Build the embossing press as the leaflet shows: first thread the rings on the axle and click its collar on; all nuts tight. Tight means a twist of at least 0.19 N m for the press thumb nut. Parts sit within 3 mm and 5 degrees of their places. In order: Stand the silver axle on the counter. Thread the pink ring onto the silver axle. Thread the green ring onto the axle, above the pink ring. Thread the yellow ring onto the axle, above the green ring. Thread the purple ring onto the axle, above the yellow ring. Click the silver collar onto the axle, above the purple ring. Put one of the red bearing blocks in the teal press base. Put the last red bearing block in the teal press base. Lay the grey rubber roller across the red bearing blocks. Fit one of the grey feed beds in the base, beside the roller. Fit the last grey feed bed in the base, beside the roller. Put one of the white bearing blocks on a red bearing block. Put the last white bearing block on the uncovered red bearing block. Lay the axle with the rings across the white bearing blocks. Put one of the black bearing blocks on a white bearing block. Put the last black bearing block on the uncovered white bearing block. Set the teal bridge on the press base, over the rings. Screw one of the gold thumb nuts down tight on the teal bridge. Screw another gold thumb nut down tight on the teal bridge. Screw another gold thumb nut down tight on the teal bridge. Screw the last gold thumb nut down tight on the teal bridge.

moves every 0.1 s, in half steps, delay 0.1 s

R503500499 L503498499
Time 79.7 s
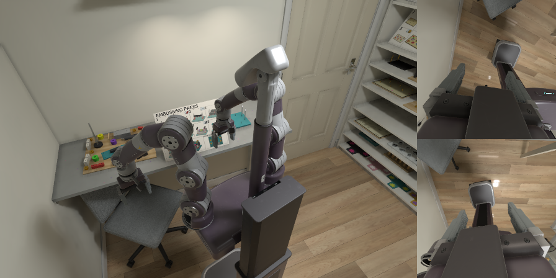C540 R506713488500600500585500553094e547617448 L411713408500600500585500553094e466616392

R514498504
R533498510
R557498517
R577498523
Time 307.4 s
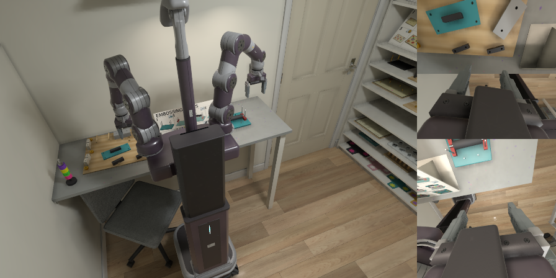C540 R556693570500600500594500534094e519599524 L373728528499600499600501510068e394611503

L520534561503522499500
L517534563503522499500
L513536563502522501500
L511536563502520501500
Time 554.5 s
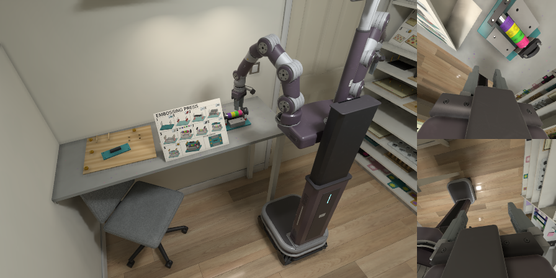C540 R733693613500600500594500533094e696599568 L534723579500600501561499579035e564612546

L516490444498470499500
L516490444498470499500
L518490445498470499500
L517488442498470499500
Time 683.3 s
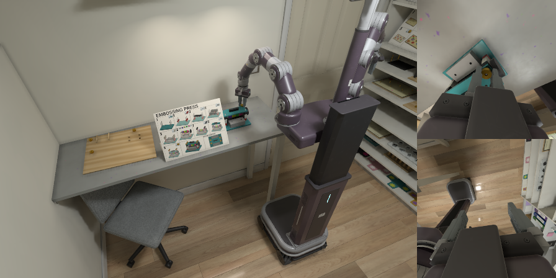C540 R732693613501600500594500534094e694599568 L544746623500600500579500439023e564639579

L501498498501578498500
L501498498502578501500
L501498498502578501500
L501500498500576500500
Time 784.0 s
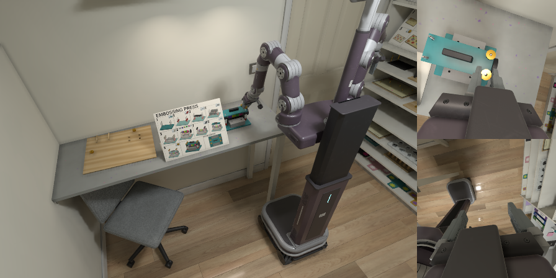C540 R733693613500600500594500534094e695600567 L548741612477585547590500543024e570626565

L499502497
L499502497
L501502498
L501502498
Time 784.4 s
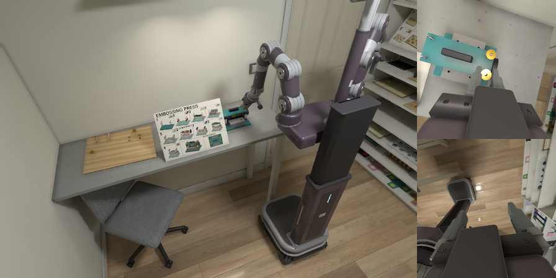C540 R733693613500600500594500534094e695600567 L548741612477585547590500543024e570626565

L499502497
L499502496
L501502496
L501502498
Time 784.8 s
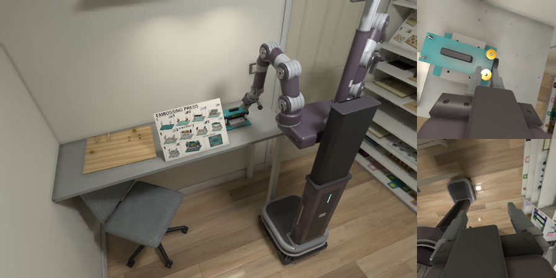C540 R733693613500600500594500534094e695600567 L548742612477585547590500543024e570627565

L499502497
L499502497
L501502498
L501502498
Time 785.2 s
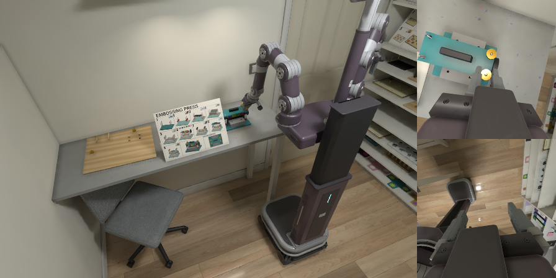C540 R733693613500600500594500534094e695600567 L548743612477585547590500543024e569628566

hold
L501500498
L501498498
hold
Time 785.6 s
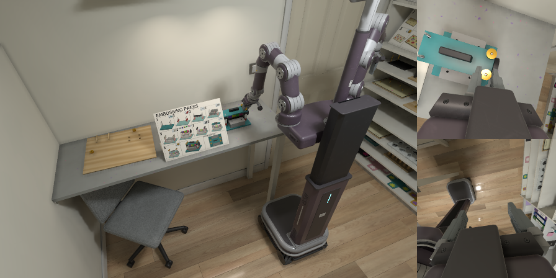C540 R733693613500600500594500534094e695600567 L548744612477585547590500543024e569628566

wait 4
L501498498500500500515
L501498498502500501513
hold
hold
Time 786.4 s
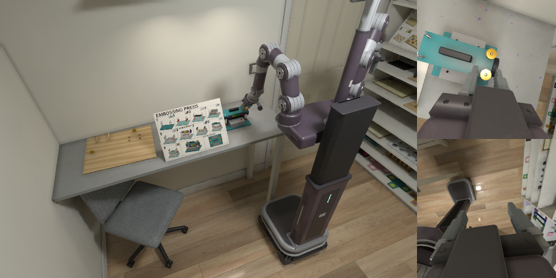C540 R733693613500600500594500534094e695600567 L548744612477585548590500543037e570628566

L499498497498500499500
L499500497491502495500
L499502497485502493500
L499504497480500489500
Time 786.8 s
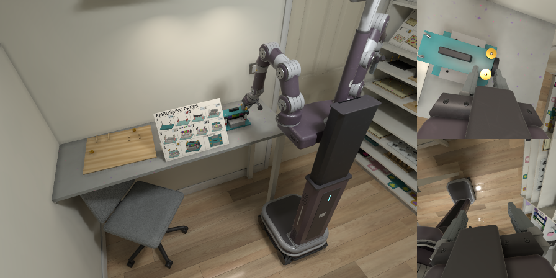C540 R733693613500600500594500534094e695600567 L548744612479587544591500542037e569628566

L501502496475500488500
Re500502500 L499500497470500488500e486488531
L499502496471500486500
L502506494473500487500
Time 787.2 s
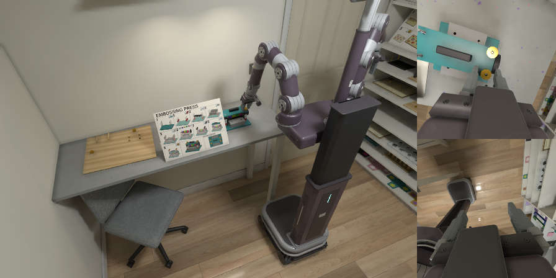C540 R733693613500600500594500534094e695600567 L548744612488596526591500542037e567626571

L502504494473500487500
L502500494477500488500
L501500496480500489500
L499500497484500493500
